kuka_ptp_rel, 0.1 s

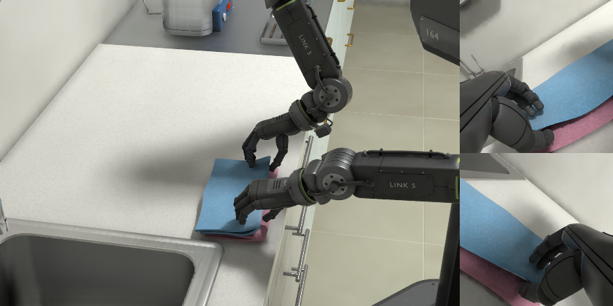R joints 106 12 -144 116 47 -80 161, 493 -135 33, 25 -5 -97, 75 -63 23, 27, tips 13 19 104, 18 59 105, 3 59 105, -10 59 102, -24 61 92. L joints 62 30 -82 82 64 -24 17, 597 -7 35, 10 -36 -93, -73 61 -31, 27, tips 13 -19 104, 18 -59 105, 3 -59 105, -10 -59 102, -23 -61 92. Torso joints 801. Camera 1226 912 886, -45 -71 -54, -84 55 -2

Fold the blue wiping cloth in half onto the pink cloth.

R: PTP_REL {A1 0.05, A2 0.15, A3 0.30, A4 0.23, A5 0.49, A6 0.56, A7 -0.11}
R: GRIP(26.9)
L: PTP_REL {A1 0.18, A2 0.53, A3 -0.15, A4 0.81, A5 -0.01, A6 -0.92, A7 0.38}
L: GRIP(26.6)
